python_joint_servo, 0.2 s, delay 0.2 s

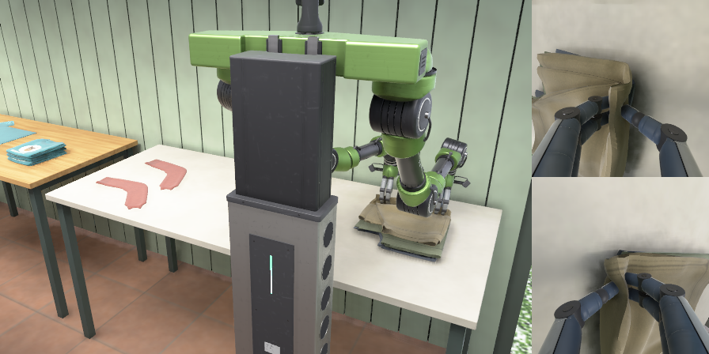R joints 8 28 77 10 -87 162, 612 -283 52, -36 0 -93, -91 -21 35, 4, tips 0 -10 143, 12 12 145, -12 12 145. L joints -29 42 54 -11 -79 -148, 611 -84 52, -36 -1 -93, 93 4 -36, 4, tips 0 8 141, 12 -13 145, -12 -13 145. Torso joints 608. Base. Camera -1045 -468 856, 81 44 -39, 48 -88 -2
right.servo_j([0.139, 0.486, 1.344, 0.179, -1.527, 2.834])
right.gripper.move(0.004)
right.move_thumb(0.000, -0.010, 0.143)
right.move_index(0.012, 0.012, 0.145)
right.move_middle(-0.012, 0.012, 0.145)
left.servo_j([-0.514, 0.727, 0.934, -0.184, -1.377, -2.579])
left.gripper.move(0.004)
left.move_thumb(0.000, 0.008, 0.141)
left.move_index(0.012, -0.013, 0.145)
left.move_middle(-0.012, -0.013, 0.145)
torso.move(0.608)
base.move(0.000, 0.000, 0.000)

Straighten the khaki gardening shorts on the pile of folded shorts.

right.servo_j([0.139, 0.485, 1.347, 0.178, -1.530, 2.834])
right.gripper.move(0.000)
right.move_thumb(0.000, 0.010, 0.132)
right.move_index(0.012, -0.004, 0.138)
right.move_middle(-0.012, -0.004, 0.138)
left.servo_j([-0.514, 0.720, 0.942, -0.185, -1.383, -2.581])
left.gripper.move(0.000)
left.move_thumb(0.000, -0.009, 0.133)
left.move_index(0.012, 0.004, 0.138)
left.move_middle(-0.012, 0.004, 0.138)
torso.move(0.614)
